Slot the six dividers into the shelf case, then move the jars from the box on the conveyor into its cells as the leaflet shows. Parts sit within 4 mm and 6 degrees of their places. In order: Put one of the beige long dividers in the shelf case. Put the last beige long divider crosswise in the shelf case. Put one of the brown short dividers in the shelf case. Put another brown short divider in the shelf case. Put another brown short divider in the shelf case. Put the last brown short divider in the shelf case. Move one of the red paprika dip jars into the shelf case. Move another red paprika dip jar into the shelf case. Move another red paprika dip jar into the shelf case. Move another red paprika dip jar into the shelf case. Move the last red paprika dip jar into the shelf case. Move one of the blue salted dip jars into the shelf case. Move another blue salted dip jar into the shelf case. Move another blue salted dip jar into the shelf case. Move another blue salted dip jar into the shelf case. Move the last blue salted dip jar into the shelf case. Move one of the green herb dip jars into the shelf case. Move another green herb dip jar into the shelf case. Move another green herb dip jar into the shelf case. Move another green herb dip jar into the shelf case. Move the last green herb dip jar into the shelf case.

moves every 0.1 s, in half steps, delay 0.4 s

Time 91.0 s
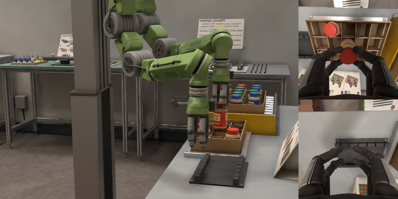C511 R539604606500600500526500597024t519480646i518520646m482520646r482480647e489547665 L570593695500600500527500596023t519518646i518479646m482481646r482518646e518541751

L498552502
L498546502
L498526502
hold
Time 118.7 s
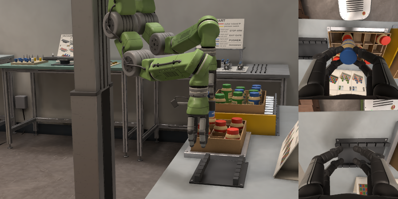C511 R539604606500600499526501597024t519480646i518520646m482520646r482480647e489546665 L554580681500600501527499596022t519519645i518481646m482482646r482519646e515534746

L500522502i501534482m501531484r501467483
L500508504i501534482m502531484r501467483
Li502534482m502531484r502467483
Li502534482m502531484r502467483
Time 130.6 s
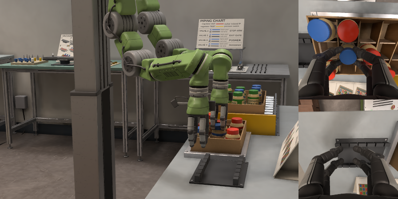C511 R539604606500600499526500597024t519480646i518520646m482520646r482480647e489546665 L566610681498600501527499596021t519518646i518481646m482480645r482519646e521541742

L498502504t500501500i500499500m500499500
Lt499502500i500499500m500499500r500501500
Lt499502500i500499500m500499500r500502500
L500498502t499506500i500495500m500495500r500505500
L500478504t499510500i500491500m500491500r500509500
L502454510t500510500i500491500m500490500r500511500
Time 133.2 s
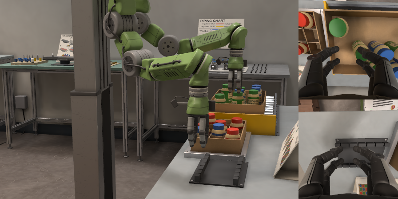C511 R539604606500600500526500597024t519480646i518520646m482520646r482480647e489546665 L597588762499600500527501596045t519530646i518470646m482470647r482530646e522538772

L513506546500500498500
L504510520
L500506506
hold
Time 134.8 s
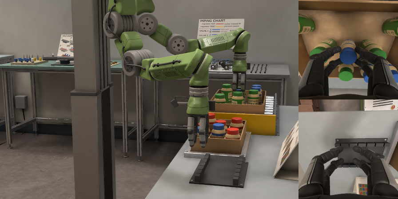C511 R539604606500600499526501597024t519480646i518520646m482520646r482480647e489546665 L607595790500600500527500596033t519523646i518475646m482477647r482525646e531538780

L498496502t500484495i500518493m500521492r500482493
L498476502t500480492i500524489m500527488r500475489
L500450500m500525490
L498422500t499480492i500526488m500527488r500474489
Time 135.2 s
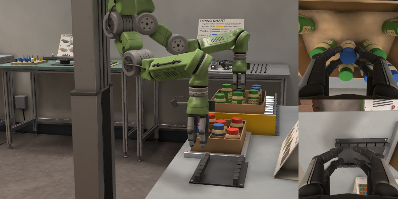C511 R539604606500600499526501597024t519480646i518520646m482520646r482480647e489546665 L607595790500600500527500596029t519523647i518478647m482478647r482522647e531538780

L496402498t499479491i500528487m500529487r500473488
L494400484t499477489i500531484m500531484r500470485e510450496
L490414464t499476489i500533483m500533483r500469484
L483446434
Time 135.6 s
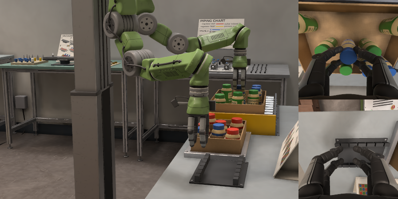C511 R539604606500600499526501597024t519480646i518520646m482520646r482480647e489546665 L607588790500600500527500596024t520519646i518480646m482482646r482519646e531536780

L477476408i500532484
L475494394
L473500392e484500466
L473506394e486500468
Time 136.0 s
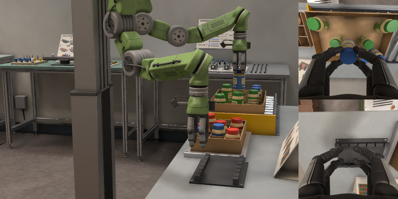C511 R539604606500600499526501597024t519480646i518520646m482520646r482480647e489546665 L606569785501600500527500596023t520519646i518480646m482482646r482519646e531528779

L473510394e490504470
L473514396
L473516398
L475518398
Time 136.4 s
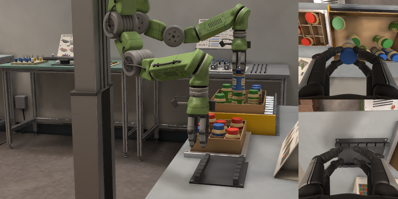C511 R539604606500600499526501597024t519480646i518520646m482520646r482480647e489546665 L601568764500600500527500596023t520519646i518480646m482482646r482519645e528527772

L475518396
L475518396
L473520396
L473520398
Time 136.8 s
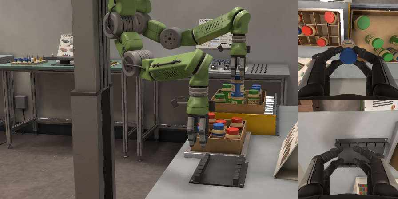C511 R539604606500600499526501597024t519480646i518520646m482520646r482480647e489546665 L595571738500600501527499596023t520519646i518480646m482482646r482519645e526530765

L475520398t498477489i501532483m501532483r501469484
L475522400i501532483m501532484r501469484
L477528408
L483542436i501532484m501532484r501469484
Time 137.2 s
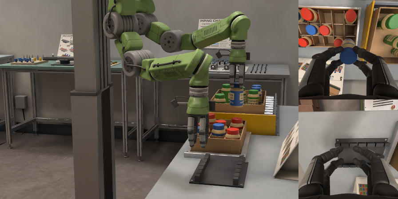C511 R539604606500600499526501597024t519480646i518520646m482520646r482480647e489546665 L590576715500600501527499596023t520519646i518480646m482482646r482519645e527532756

L490550466i501532483m501532483r501469484
L496540488i501532483m501532484r501469484
L498522500i501532483m501532484r501469484
L500508504i501532483m501532484r501469484
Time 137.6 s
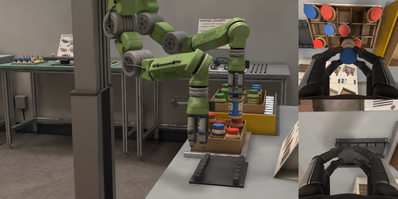C511 R539604606500600499526501597024t519480646i518520646m482520646r482480647e489546665 L585583694500600501527499596022t520519646i518480646m482482646r482519645e529533746

L500500504500500500500i501532483m502532484r501469484
Li502532483m502532484r502469484
L498498502i502532483m502532484r502469484
L498500504i502532483m502532484r502469484
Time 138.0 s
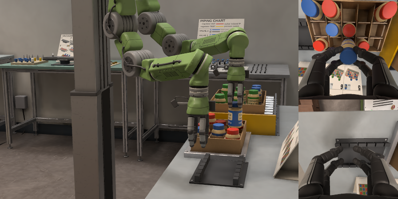C511 R539604606500600499526501597024t519480646i518520646m482520646r482480647e489546666 L584591691500600500527500596022t520519646i518480646m482482646r482519645e529536744

L500508504i502532483m502532484r502469484
L502518506i502532483m502532484r502469484
L502524506i502532483m502532484r502469484
L500524504i502532483m502532484r502469484
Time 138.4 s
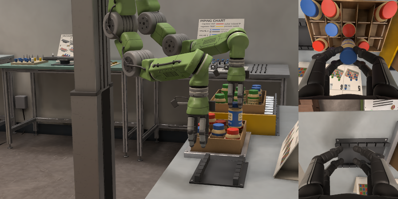C511 R539604606500600500526500597024t519480646i518520646m482520646r482480647e489546665 L584591691500600501527500596022t520519646i518480646m482482646r482519645e529536744

L498526502i502532483m502532484r502469484
L498530500i502532483m502532484r502469484
L498538502i502532483m502532484r502469484
L498546502i502532483m502532484r502469484
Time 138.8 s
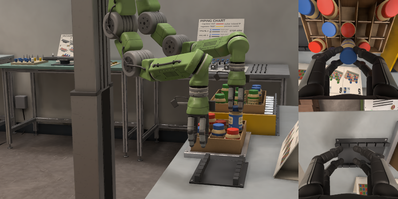C511 R539604606500600499526500597024t519480646i518520646m482520646r482480647e489546665 L585595691500600501527500596022t520519646i518480646m482482646r482519645e529537744

L498544502i502532483m502532484r502469484
L498534502i502532483m502532484r502469484
L498518504i502532483m502532484r502469484
L498504504498500498500i502532483m502532484r502469483
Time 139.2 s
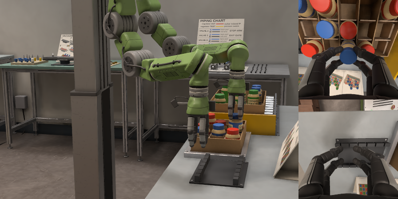C511 R539604606500600499526500597024t519480646i518520646m482520646r482480647e489546665 L585603691500600501527499596022t520519646i518480646m482482646r482519645e529538744

Li502533483m502532484r502469484
Li502533483m502532484r502469484
Lt499482493i502525489m502525489r502476489
L500502502t499494498i501509497m501509497r501491497
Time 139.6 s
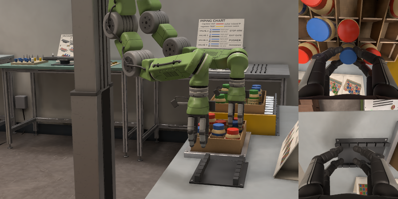C511 R539604606500600499526500597024t519480646i518520646m482520646r482480647e489546665 L585610691500600500527500596022t520519646i518480645m482482646r482519645e529539744

Lt500501500i500499500m500499500r500501500
Lt500501500i500499500m500499500r500501500
Lt500502500i500499500m500499500r500501500
Lt500502500i500499500m500498500r500502500
L498498502t499505500i500495500m500493500r500506500
L498480502t499509500i500492500m500489500r500510500
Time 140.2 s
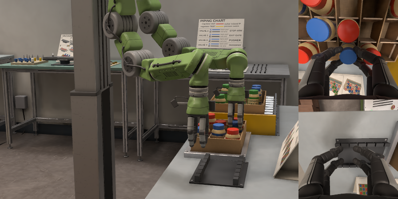C511 R539604606500600499526500597024t519480646i518520646m482520646r482480647e489546665 L585610691500600500527500596025t520520646i518479646m482481646r482520646e529540744

L500458508t499508500i500492500m500492500r500511501
L510444530t499504500i500497500r500506500
L519442556r500501500
L529456578r500499500
